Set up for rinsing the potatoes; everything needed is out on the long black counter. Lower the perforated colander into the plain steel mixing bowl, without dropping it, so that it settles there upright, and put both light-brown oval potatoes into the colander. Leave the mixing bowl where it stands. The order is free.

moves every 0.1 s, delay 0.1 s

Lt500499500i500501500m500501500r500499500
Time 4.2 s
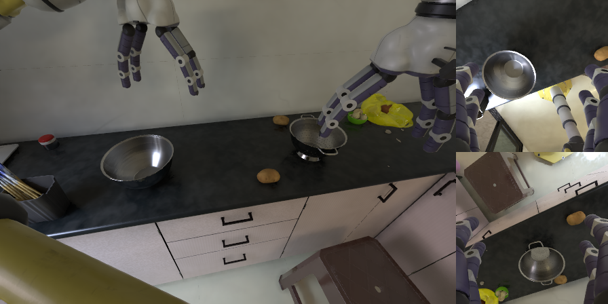C541 R591568349500600500403500525202t529383735i529616735m471616735r471384735e665536274 L446557403500600500597500475202t529617735i529383734m471383734r471617734e350520353

L506502501500500499500t500488500i500512500m500512500r500488500e502496500
L515505503500499498500i500512500m500512500r500488500e505491499
L526509505500498497500t500490500i500511500m500511500r500489500e509483497
L534511506499498495500t500494500i500511500m500511500r500489500e512485499
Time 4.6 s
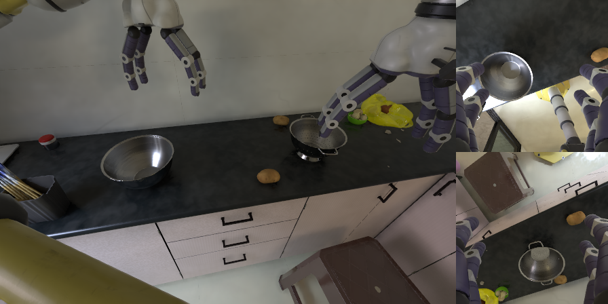C541 R591568349500600500403500525202t529383735i529616735m471616735r471384735e666536274 L450559404502600500597498476185t529605735i529395735m471395735r471605735e352518352

L541513507500497493500t500495500i500511500m500511500r500489500e515493505
L545515507500497492500t500494500i500511500m500511500r500489500e517502510
L548516508500497492500t500493500i500511500m500511500r500489500
L548514509500497492500t500492500i500511500m500511500r500489500
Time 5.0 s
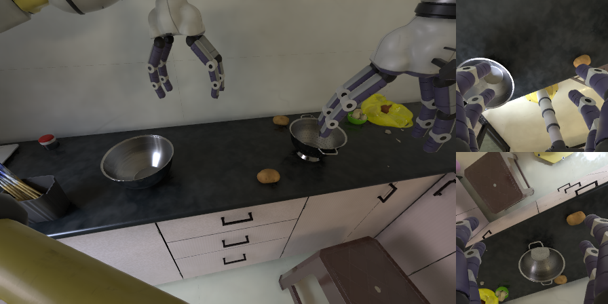C541 R591568349500600500403500525202t529383735i529616735m471616735r471384735e665536274 L469565406509600498597490480164t529598735i529408735m471408735r471592735e360514355

L549515508500497491500t500492500i500511500m500511500r500489500
L549516508501497491500t500492500i500511500m500511500r500489500
L550516508501497491500t500491500i500512500m500512500r500489500
L550516508500496491500t500491500i500512500m500512500r500488500
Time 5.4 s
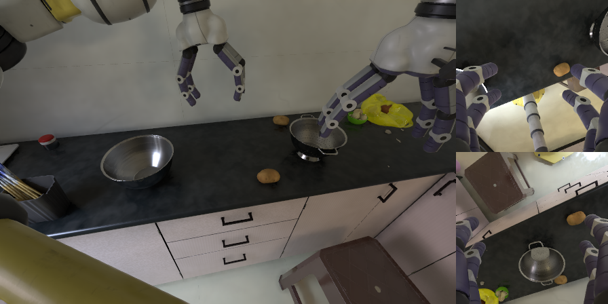C541 R591568349500600500403500525202t529383735i529616735m471616735r471384735e665536274 L490571410519598498597481485140t529587735i529422735m471422735r471578735e371517361

L549516508500496491500t500491500i500512500m500512500r500488500
L548516508501497491500t500491500i500512500m500512500r500488500
L547515509501497491500t500490500i500512500m500512500r500488500
L548515509500497491500t500490500i500512500m500512500r500488500
